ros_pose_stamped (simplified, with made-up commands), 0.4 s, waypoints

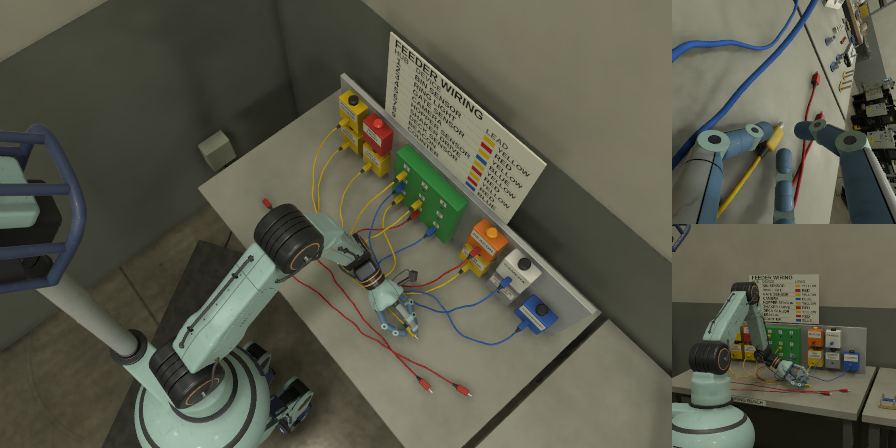R 388 -299 30, -15 -85 -50, -90 -9 43, 26, tips 0 -21 146, 18 10 146, -18 10 146. Base. Camera 96 -373 1343, 28 28 -92, 63 -78 -5
pose: {position: {x: 0.3876, y: -0.2989, z: 0.0305}, orientation: {x: 0.709, y: -0.498, z: 0.212, w: 0.453}}
gripper: {position: 0.0260}
thumb: {thumb_x: 0.0000, thumb_y: -0.0214, thumb_z: 0.1465}
index: {index_x: 0.0183, index_y: 0.0102, index_z: 0.1463}
middle: {middle_x: -0.0178, middle_y: 0.0103, middle_z: 0.1463}
base: {forward: 0.0000, left: 0.0000, turn_left: 0.000}

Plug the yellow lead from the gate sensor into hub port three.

pose: {position: {x: 0.3876, y: -0.2990, z: 0.0171}, orientation: {x: 0.709, y: -0.498, z: 0.212, w: 0.453}}
gripper: {position: 0.0196}
thumb: {thumb_x: 0.0000, thumb_y: -0.0162, thumb_z: 0.1472}
index: {index_x: 0.0151, index_y: 0.0087, index_z: 0.1464}
middle: {middle_x: -0.0145, middle_y: 0.0090, middle_z: 0.1464}
